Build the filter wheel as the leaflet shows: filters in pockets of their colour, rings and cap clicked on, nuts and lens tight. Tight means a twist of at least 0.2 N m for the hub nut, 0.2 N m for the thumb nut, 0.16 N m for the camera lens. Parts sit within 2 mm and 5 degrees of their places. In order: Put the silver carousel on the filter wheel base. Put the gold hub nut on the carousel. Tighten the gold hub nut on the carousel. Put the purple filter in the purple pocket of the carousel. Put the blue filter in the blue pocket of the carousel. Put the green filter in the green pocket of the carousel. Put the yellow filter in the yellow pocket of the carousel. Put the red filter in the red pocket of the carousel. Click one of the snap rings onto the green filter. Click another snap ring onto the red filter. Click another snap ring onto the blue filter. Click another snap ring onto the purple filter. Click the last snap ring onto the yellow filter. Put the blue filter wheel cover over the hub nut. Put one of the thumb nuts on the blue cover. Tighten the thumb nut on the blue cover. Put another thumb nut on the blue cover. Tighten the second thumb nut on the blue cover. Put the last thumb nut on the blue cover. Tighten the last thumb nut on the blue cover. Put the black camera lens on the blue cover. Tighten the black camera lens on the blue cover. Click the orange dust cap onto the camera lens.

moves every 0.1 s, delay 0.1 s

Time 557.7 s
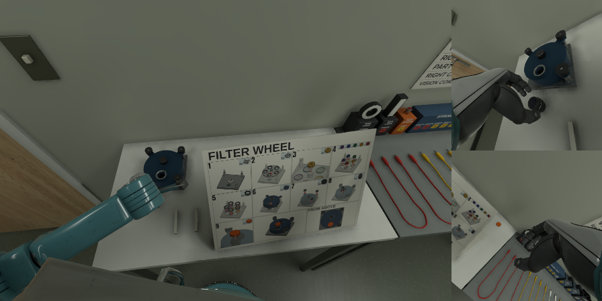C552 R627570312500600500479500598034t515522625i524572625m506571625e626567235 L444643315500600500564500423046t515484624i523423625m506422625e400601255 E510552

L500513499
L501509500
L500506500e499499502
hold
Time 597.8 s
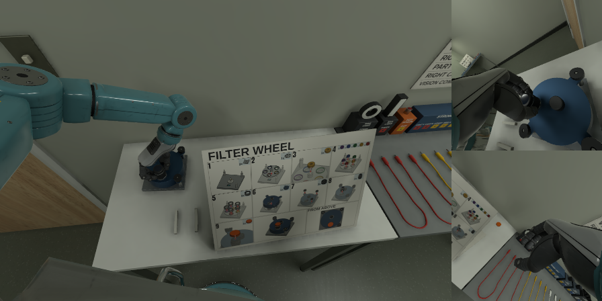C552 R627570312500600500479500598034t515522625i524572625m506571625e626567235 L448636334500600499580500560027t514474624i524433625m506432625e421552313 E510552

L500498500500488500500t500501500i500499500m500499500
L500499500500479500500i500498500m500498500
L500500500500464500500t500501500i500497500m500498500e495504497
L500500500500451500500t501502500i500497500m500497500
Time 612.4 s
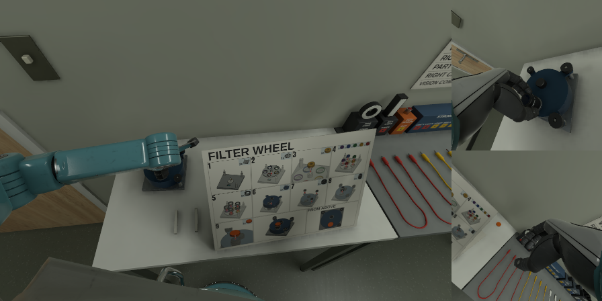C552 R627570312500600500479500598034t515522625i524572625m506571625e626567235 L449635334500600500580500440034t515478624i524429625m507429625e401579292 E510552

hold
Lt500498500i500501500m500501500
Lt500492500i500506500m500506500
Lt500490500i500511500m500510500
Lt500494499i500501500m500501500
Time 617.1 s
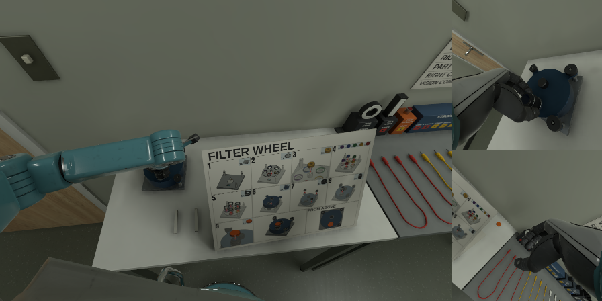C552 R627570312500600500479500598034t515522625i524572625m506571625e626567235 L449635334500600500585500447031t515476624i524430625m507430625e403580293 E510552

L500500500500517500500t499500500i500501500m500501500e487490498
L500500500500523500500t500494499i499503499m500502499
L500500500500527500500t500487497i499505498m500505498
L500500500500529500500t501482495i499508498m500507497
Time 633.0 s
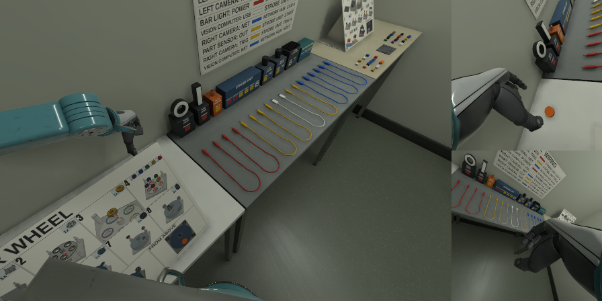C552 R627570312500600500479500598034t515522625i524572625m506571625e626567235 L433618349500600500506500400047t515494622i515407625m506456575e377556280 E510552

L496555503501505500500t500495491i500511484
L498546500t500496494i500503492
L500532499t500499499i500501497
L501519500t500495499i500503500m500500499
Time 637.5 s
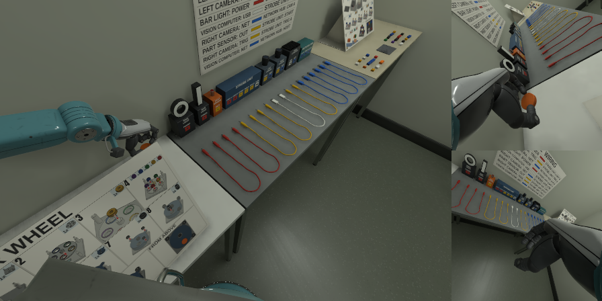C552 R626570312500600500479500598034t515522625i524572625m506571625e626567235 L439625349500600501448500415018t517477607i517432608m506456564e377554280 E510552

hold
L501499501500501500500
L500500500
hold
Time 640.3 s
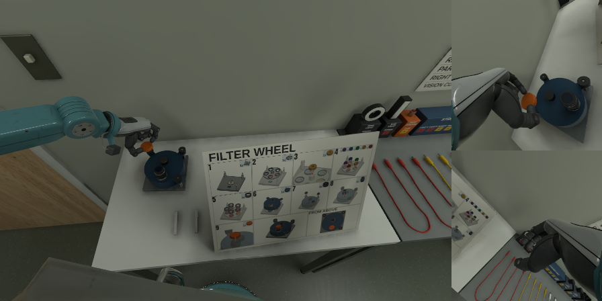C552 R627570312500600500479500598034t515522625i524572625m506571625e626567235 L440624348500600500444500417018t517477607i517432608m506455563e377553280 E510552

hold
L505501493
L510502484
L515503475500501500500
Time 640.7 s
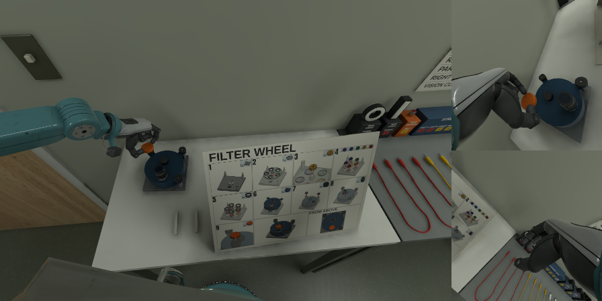C552 R627570312500600500479500598034t515522625i524572625m506571625e626567235 L441624346500600500444500417018t517477607i517432608m506455563e377554280 E510552

L519505471
L517507474500501500500
L513509480
L507509489499501500500
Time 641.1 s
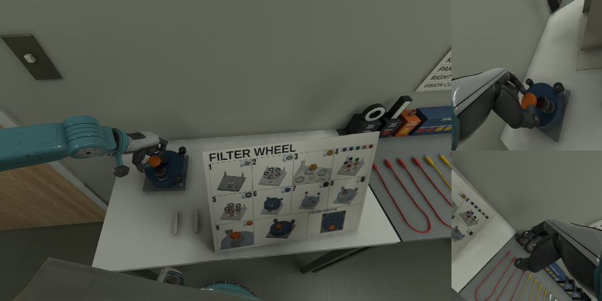C552 R626570312500600500479500598034t515522625i524572625m506571625e626567235 L448626335500600500443500418018t517477607i517432608m506455563e376555278 E510552

L502509496
hold
L500502500
hold
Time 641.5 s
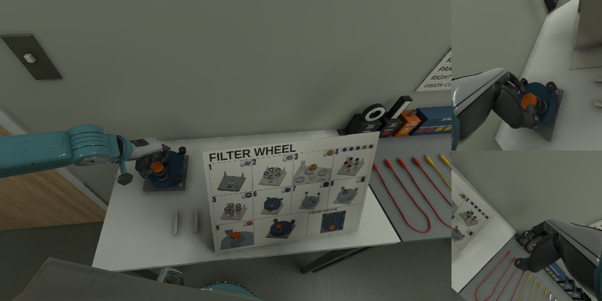C552 R626570312500600500479500598034t515522625i524572625m506571625e626567235 L449629333500600500443500418018t517477607i517432608m506455563e376557278 E510552

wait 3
L501502501501500499500
L501504501502500498500
L501505501
L501505500501500499500
L501505500
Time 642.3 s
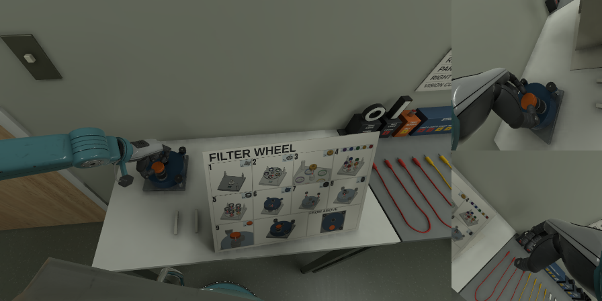C552 R627570312500600500479500598034t515522625i524572625m506571625e626567235 L450630334502600501443502418018t517477607i517432608m506455563e376557278 E510552

L500504500
L499504500
L500505501
hold
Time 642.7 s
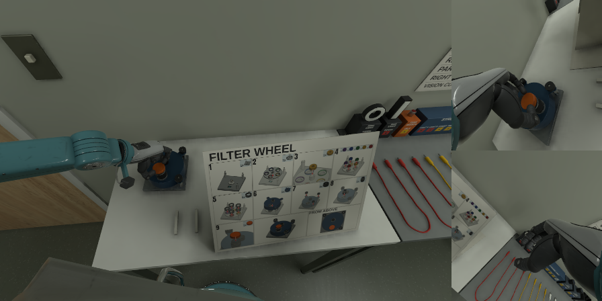C552 R627570312500600500479500598034t515522625i524572625m506571625e626567236 L450632334503600502442503418018t517477607i517432609m506455563e377558278 E510552

hold
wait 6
L500503501t499492497i502509496
L500505501t499490497i502511495
L500506501
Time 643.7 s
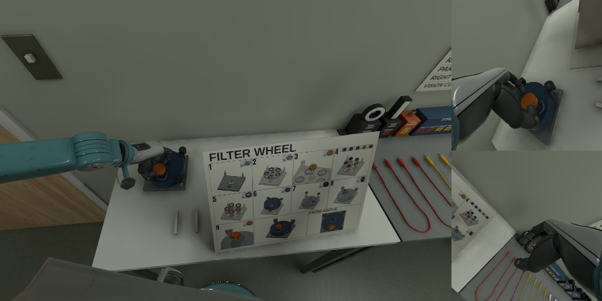C552 R627570312500600500479500598034t515522625i524572625m506571625e626567236 L450633334502600502442503418019t517477607i517432608m506455563e377559278 E510552

L500507501
L500508501t499489496
L500509501
Lt501489497
L500508501
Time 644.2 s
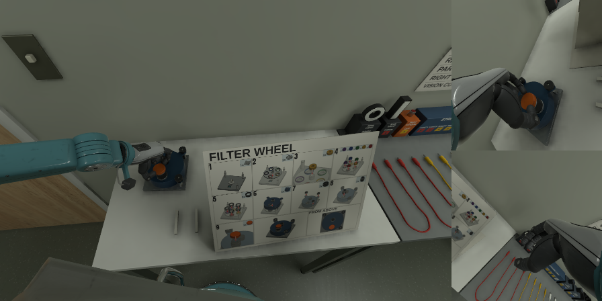C552 R627570312500600500479500598034t515522625i524572625m506571625e626567236 L450633334503600502443503418019t517477606i517432607m506455563e377559278 E510552

L500504501
L500501501
L500500501
hold
hold
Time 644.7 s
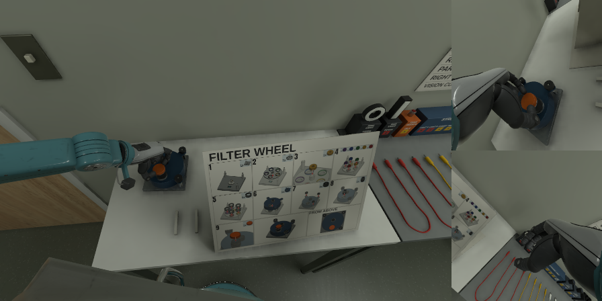C552 R626570312500600500479500598034t515522625i524572625m506571625e626567235 L450633334502600502442503418019t517477607i517432608m506455563e377559278 E510552

hold
L501501501e500509495
Le500515491
Le501517489
Le502517489
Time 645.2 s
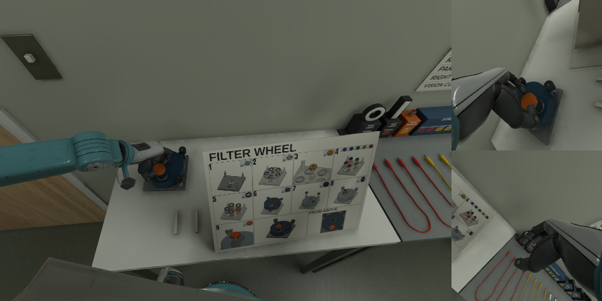C552 R627570312500600500479500598034t515522625i524572625m506571625e626567236 L450633334502600502442503418019t517477607i517432608m506455563e377562276 E510552

Le502518489
Le503519488
Le504521487
Le506523486
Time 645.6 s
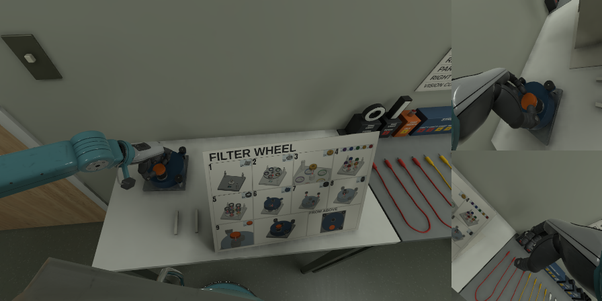C552 R626570312500600500479500598034t515522625i524572625m506571625e626567235 L450633334502600502442503418019t517477607i517432608m506455563e378569271 E510552

Le508525486
Le510526484
Le514528483
Le517530483
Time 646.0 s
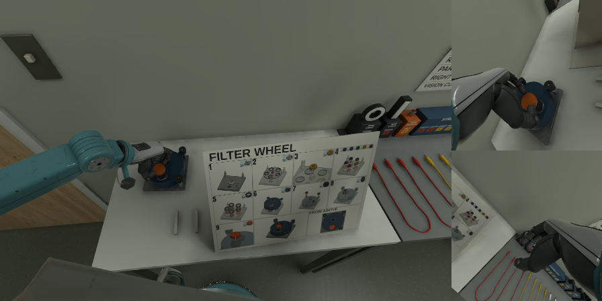C552 R627570312500600500479500598034t515522625i524572625m506571625e626567235 L450633334502600502443503418019t517477607i517432608m506455563e381578265 E510552

Le519530484
hold
Le506508495
hold
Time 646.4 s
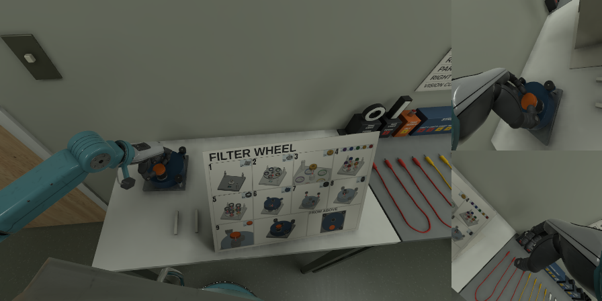C552 R626570312500600500479500598034t515522625i524572625m506571625e626567235 L450633334502600502443503418019t517477607i517432608m506455563e387589260 E510552

hold
L500500500
hold
hold
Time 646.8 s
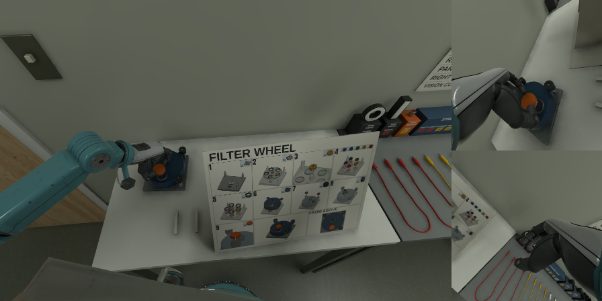C552 R627570312500600500479500598034t515522625i524572625m506571625e626567235 L450633334502600502443503418019t517477607i517432608m506455563e387589259 E510552

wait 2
Lt500494498i501506498
L501501501t500501500i500501500
Li500499500
Lt500502500i500498500
Lt500503500i500497500
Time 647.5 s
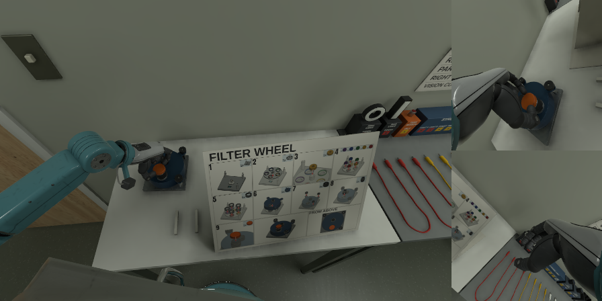C552 R627570312500600500479500598034t515522625i524572625m506571625e626567235 L450633334502600502443503418019t517478607i517432608m506455563e387589259 E510552

Lt500503500i500496500
Lt498509502i498491500m500501504
Lt498506502i498491501m500500506
Lt499504501m500500506
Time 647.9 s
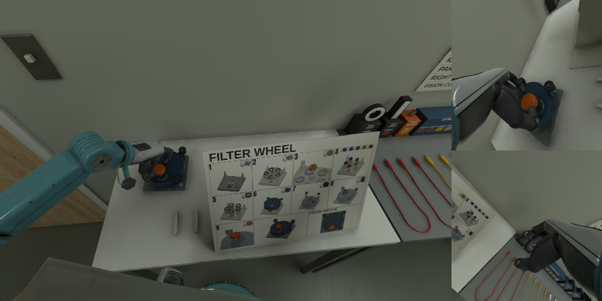C552 R626570312500600500479500598034t515522625i524572625m506571625e626567235 L450633334502600502443503418026t517482608i517427608m506455563e387590259 E510552

Lm500500506
Lm500501505
Lm500501505
L500496500
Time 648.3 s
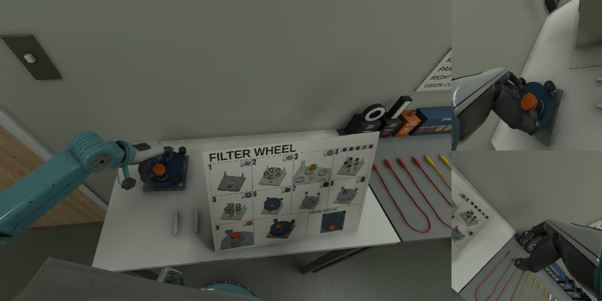C552 R626570312500600500479500598034t515522625i524572625m506571625e626567235 L450633334502600502443503418033t516486609i515421609m506456571e387590259 E510552

L499489499
L495483495
L487481487499499500500
L474487477
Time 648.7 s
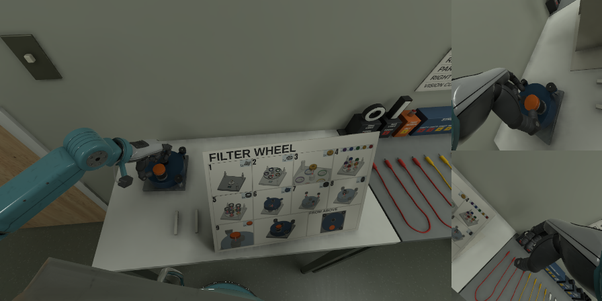C552 R626570312500600500479500598034t515522625i524572625m506571625e626567235 L449629333502600502443503418032t516486609i515421609m506457574e386588259 E510552

L463498469499500501500
L460504467e472463462
L465505470499501501500
L473504477
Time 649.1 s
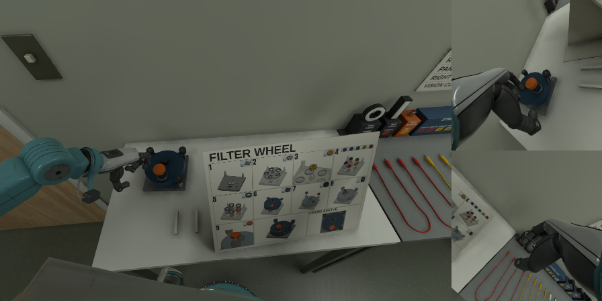C552 R627570312500600500479500598034t515522625i524572625m506571625e626567235 L435626322502600501443502418032t516486609i515421609m506457574e374574247 E510552

L482502485499500501500
L490501492499500501500
L496501497
hold
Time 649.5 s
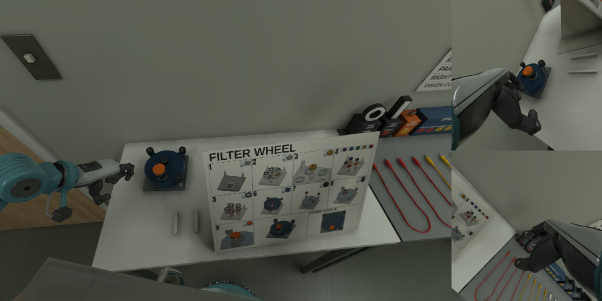C552 R626570312500600500479500598034t515522625i524572625m506571625e626567235 L427627315501600500443501418032t516486609i515421609m506457574e371568237 E510552

hold
hold
hold
hold
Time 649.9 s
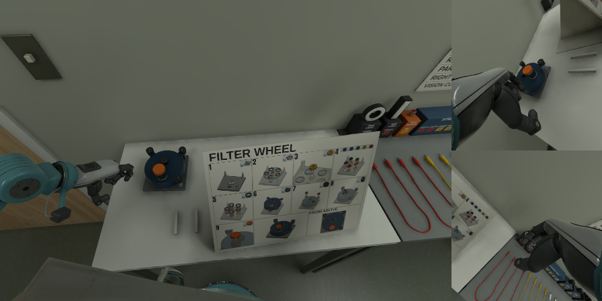C552 R626570312500600500479500598034t515522625i524572625m506571625e626567235 L426627314501600500443500418032t516486609i515421609m506457574e370568237 E510552

hold
hold
hold
hold
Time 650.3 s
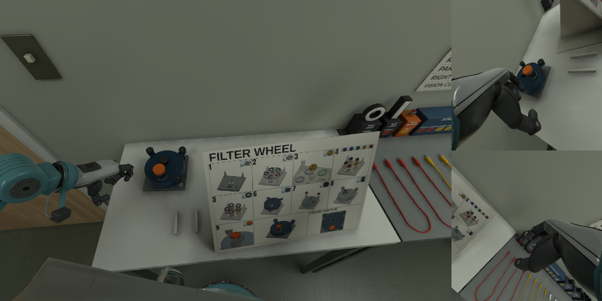C552 R626570312500600500479500598034t515522625i524572625m506571625e626567235 L426627314501600500443500418032t516486609i515421609m506457574e370568237 E510552

done
